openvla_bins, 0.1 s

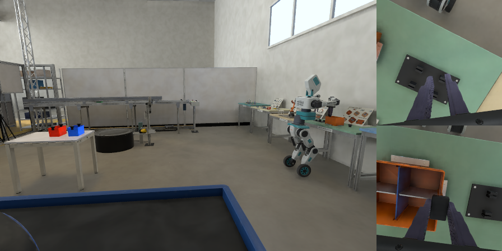R 2296 -177 3162, 2 98 19, -8 -19 98, 33. L 2215 -245 3374, 2 98 19, -63 -14 76, 24. Base. Camera 596, -1 -98 -19

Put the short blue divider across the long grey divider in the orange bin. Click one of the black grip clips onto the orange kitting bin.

128 130 129 128 128 128 40 128 128 128 128 128 128 47 128 128 128
